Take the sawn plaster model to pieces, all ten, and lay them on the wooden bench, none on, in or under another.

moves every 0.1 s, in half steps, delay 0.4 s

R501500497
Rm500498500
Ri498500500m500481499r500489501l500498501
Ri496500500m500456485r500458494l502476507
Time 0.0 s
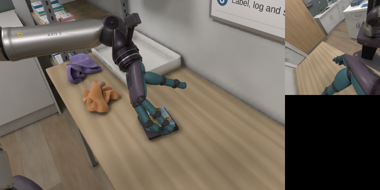C537 R508590352583554484462533414096t515488623i521606624m504606625r487607622l472604602e391548362

R498498496i495500500m502446462r502437467l506446496
Rm502461457r503451448l507440468
Ri498500500m502484471l504464455
Rl501491466
Rm500499494l500501487
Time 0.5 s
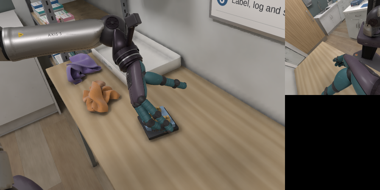C537 R508590352583554484462533414085t515488623i518605624m504570616r487574619l473587608e391548362

Rt500501500i500499500m500500495r500501495l501501494
R500502500497494503500t500512501i500489501e497506503
R501506506493486510500t500515501i500487501e492512506
R499512513489476516500t500514501i500485501e487522510
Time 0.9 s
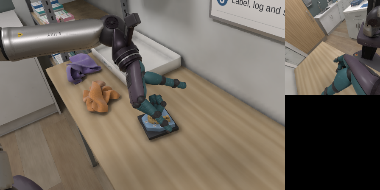C537 R508590352583554484462533414072t515488623i515605624m506543579r490539571l478538564e390548362

R498516521486468522500t500513500i500486500e485524511
R497518523483464525500t500513500i500487500e487510501
R496518526481462526500t500513500i500488500
R496520526480460529500t500511500i500488500
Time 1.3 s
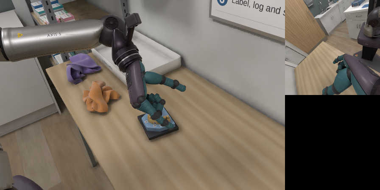C537 R508590353582556486465531412053t515501624i515593625m506544574r490540566l479539560e390550362

R496520526479460527500t500509500i500488500
R496520526479460527500t500509500i500495500
R494520527479460527500t500503500i500496500
R493520527478458525500t500504500
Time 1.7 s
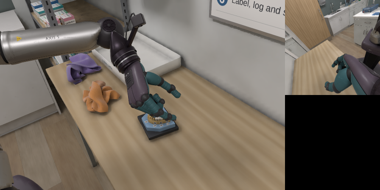C537 R507594358576565496479518404029t515516625i515576625m506544574r490540566l479539559e388550362

R492520526480458524500t500504499i500495499
R492520526480458524500t501514496i502486496m500500497r500500498l500500498
R492518526478460525500t500505499i500495499m500500499r500500499l500500499
R491520528478458523500t501509498i501492498m500500498r500501498l500500498
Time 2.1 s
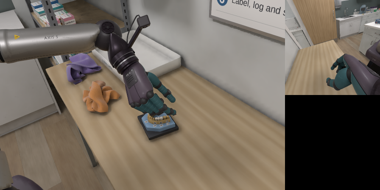C537 R506598363565576503499505400016t515525625i516568625m506543574r490540566l479539559e388546359

R491520528478458523500t499493502i498509502m500500502r500500501l500500501
R490520526478458523500
R490520526478458523500
R489518525477458521500l500500501
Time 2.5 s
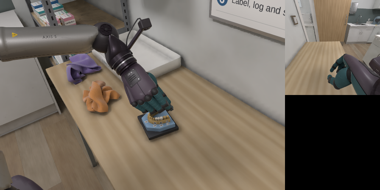C537 R504601367553585507522495403002t516534623i516558623m506543572r490540565l479539558e389542355

R488520527479458521500
R488518527478458519500
R487520525476458520500
R487518525476458520500
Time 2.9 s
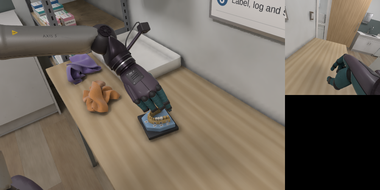C537 R502605372540591507545487412012t515528624i515566625m506544574r490540566l479539559e391538353

R487518525476458520500
R485518526478458519500
R485520526478458519500
R485520524477456517500
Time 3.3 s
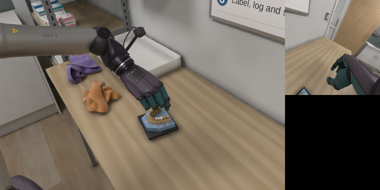C537 R500608376529596503565482426013t515527624i515566625m506544574r490540566l479539560e393535351

R485518526477456517500
R483518525476456515500
R485518524476456515500
R485518524476456515500
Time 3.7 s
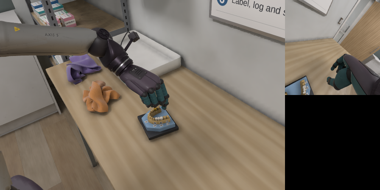C537 R497611381519598495582482446013t515527624i515566625m506544574r490540566l479539560e396533349

R485516524475456513500
R483516525475456513500
R483516525475456513500
R482518523475456513500
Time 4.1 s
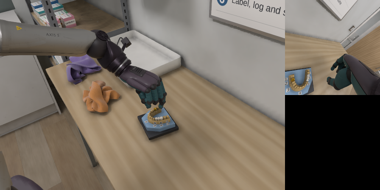C537 R494615385513598486594484470013t515527624i515566625m506544574r490540566l479539560e398531348

R482516523476454511500
R482516523476454511500
R482516523476454511500
R484514523477458508500
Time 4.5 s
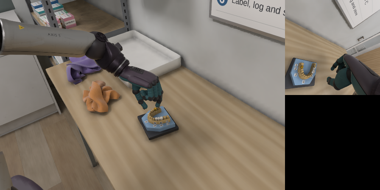C537 R492617389510596475599488495013t515527624i515566625m506544574r490540566l479539560e401530347

R485512520481464506500
R489508514486474504500
hold
hold
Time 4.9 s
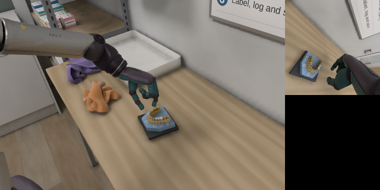C537 R489620393512593464598495521013t515527624i515566625m506544574r490540566l479539560e403529346

hold
hold
hold
hold
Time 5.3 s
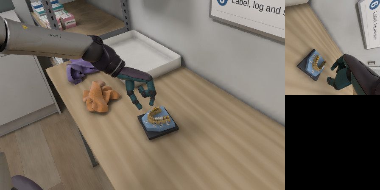C537 R487621395515590459594500535013t515527624i515566625m506544574r490540566l479539560e403529347

R500498496
R499498494
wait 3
R501500497
R503512501
R505528506
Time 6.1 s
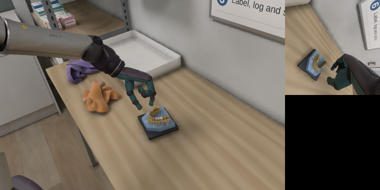C537 R487621395515590459594500535013t515527624i515566625m506544574r490540566l479539560e403528346

R507546515
R509556520
R508554518
R508544512
R503526507500498500500
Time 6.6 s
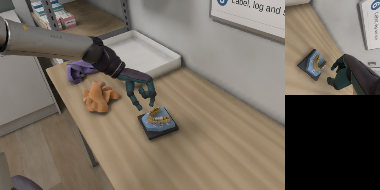C537 R488624395515590459594500535013t515527624i515566625m506544574r490540566l479539560e404531349

hold
hold
R501500497500500500500
hold
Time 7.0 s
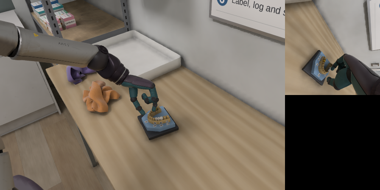C537 R489632398515590459594500535013t515527624i515566625m506544574r490540566l479539560e404535355

hold
hold
hold
hold
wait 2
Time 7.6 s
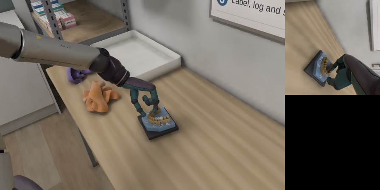C537 R489633399516590459593500535013t515527624i515566625m506544574r490540566l479539560e404536355

R500512500
R499526503
R499538503
R500540500
R501528497
R500516496
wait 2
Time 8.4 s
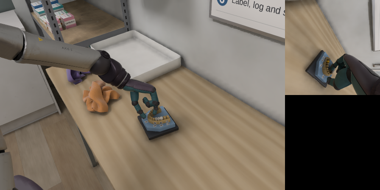C537 R489637400516590459593500535013t515527624i515566625m506544574r490540566l479539560e404539358

hold
Rt500505500i500496500
hold
Rt500505500i500496500
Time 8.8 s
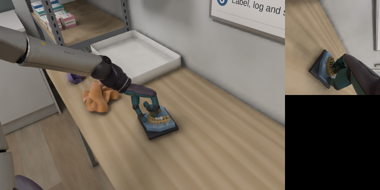C537 R489640399516590459593500535013t515527624i515566625m506544574r490540566l479539560e404540359

Rt500504500i500496500
Rt500504500i500496500
Rt500499500i500499500
Rt501504499i501496499m500500499r500500499l500500499
Rt501507498i501493498m500500497r500500497l500500497
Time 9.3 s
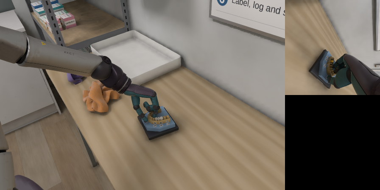C537 R489640399516590459593500535006t515532624i515562625m506543574r490540566l479539560e404540359

R499498498i501494498l501500497
R499492498t501508498i501493498m500500497r500500497
R499480498m500500497r500500497l501501498
R499460494500498500500m500500497r500500497l500500498
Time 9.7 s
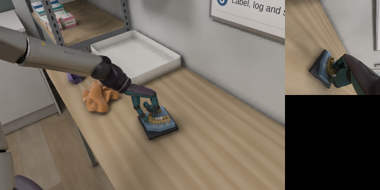C537 R489640399516590459593500535004t515533624i516561625m506544574r490540565l479539559e404540359

R496444486499494498500t500507498m500500497r500500497l500500498
R486444460497484497500m500500497r500501498l500500498
R475456430493472494500
R466474404490462493500m500500497r499501499l500501499
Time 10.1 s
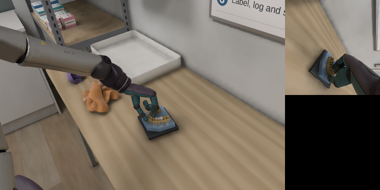C537 R489639399516590459594500535003t515534624i516560625m506544570r490540561l479540556e404538358

R462490392490456493500
R460508391490454493500m500501499r500501499l500501499
R460526397490454493500
R464556424489454494500
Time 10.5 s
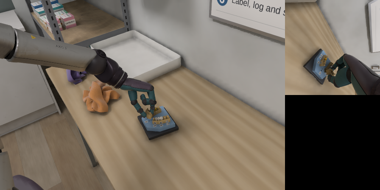C537 R487631393521589459590499544003t515534624i516560625m506544566r491541559l479540553e400531348

R469580455489456494500
R468582488491468495500
R465568509
R465544520
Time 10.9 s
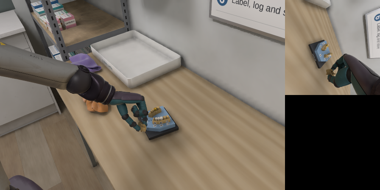C537 R481632377535585461576498565003t515534624i516560625m506545565r490541558l478541552e390528338

R468528521
R478514514
hold
R495502502
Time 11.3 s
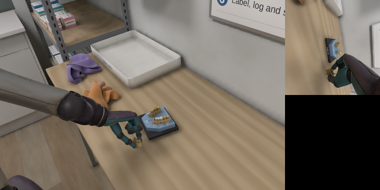C537 R476644375544582464564500577003t515534624i516560625m506545565r490542558l478541552e378540346

hold
hold
Rt502506498r499501499
hold
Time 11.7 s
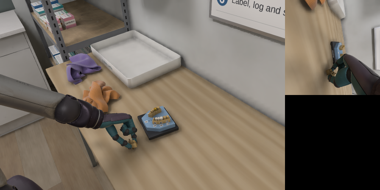C537 R473646378544582464563500577003t514535624i516561625m506545565r490542558l478541552e377541346

hold
Rt501503499i500496499
Rt499500500i500501500r501500500
Rt500498500i500502500
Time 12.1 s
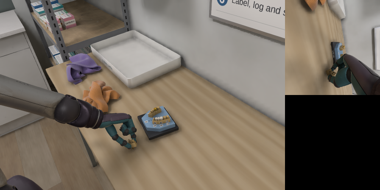C537 R472647378544583464563500577003t514534624i516560625m506545565r490542557l478541552e377541346

R501500497t500496500i500504500
Rt500496500i500504500
Rt500496500m500500502r499499502l500500501
Rm500501503r499500503l500499504
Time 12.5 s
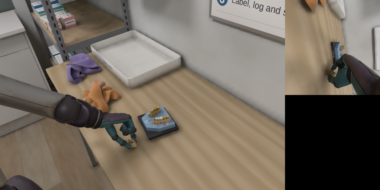C537 R472647378544583464563500577005t514534624i516562626m506545565r490542557l478541552e377541346

Rm500501503r500500503
R501486497500498500500m500500502r500500502l501499502
R501460497501496502500r500500502l501500501
R502436499502488504500m500499501r500499501l500500501
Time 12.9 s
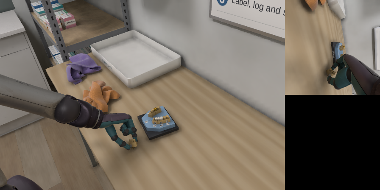C537 R472647378544583464563500577012t514529624i516566626m507545566r490542559l478541553e377541346

R504422500502476505500m500500502r500499501
R516424506502462505500r500499503l500500501
R532436517503456507500m500500502r500499503l500500502
R547454527503452507500m500500502r500500502l501499502
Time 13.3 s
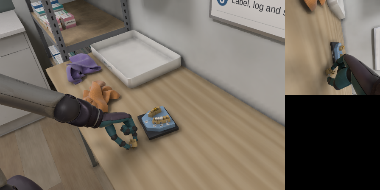C537 R473644378544583465563500578013t514528624i516566626m507545568r490542562l479540556e379536342

R558472537502452510500r500500501l500500501
R566486540501452508500m500500502r500500501l501500501e594478519
R568494544504452509500e594490533
R568498544504452509500e584502546
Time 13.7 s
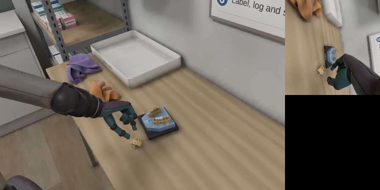C537 R475632380547585475546501589013t514528624i516566626m507545571r490540565l478540558e389525332

R568498544504450509500m500499501e583510553
R563504538504456509500
R551516530503464507500m500499501
R535522519502478505500
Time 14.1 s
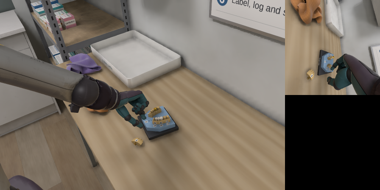C537 R485630387548587488522502598012t514528624i516566626m507545573r490540566l479539559e404522336

hold
hold
hold
hold
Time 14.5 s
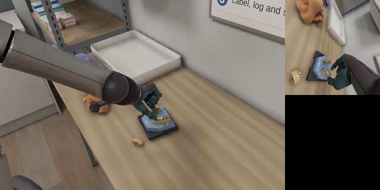C537 R495631394545589500499501600012t514528624i516566626m507544574r490540566l479539559e414526345

hold
R501508497500498500500
R501518497
R501524497
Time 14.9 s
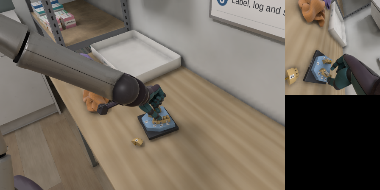C537 R496633395544590502496500600012t514528624i516566626m507543574r490540566l479539559e416527347

R501524497
hold
hold
hold
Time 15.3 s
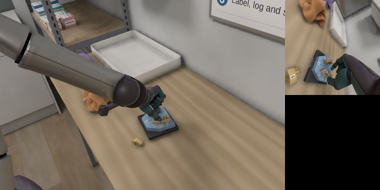C537 R496635396544590502495500600012t514528624i516566626m507543574r490540566l479539559e416528349

hold
Rt501504501i500495500
hold
Rt501505500i500494500
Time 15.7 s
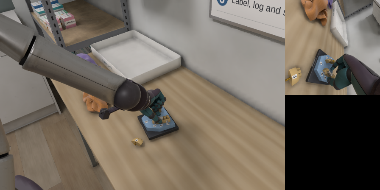C537 R496637396544590502495500600012t514528624i516566626m507543574r490540566l479539559e416529350

Rt500506500i500494500
Rt500506500i500494500
Rt500505500i501494500
Rt500502499
R501500497t501506498i501494498
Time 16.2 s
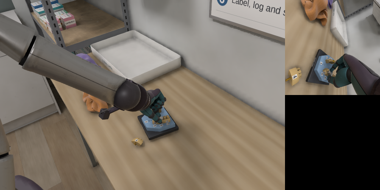C537 R496637396544590502495500600003t515534625i516559626m507543574r490540566l479539559e416529350

Rt501510497i501490496m500500497r500500497l500500498
Rt501513496i502488495
Rm500500497r500500497l500500497
R499492498m500500497r500500497
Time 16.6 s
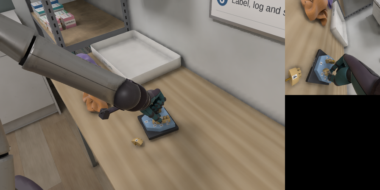C537 R496637396544590502495500600000t515536625i516556626m507543574r490540566l479539559e416529350

R498484496m500500497r500500497l501501498
R494468496m500500497r500500497l501501498
R483458497500502500500
R452460495501506502500t502512496m500500497r500501497l500500498
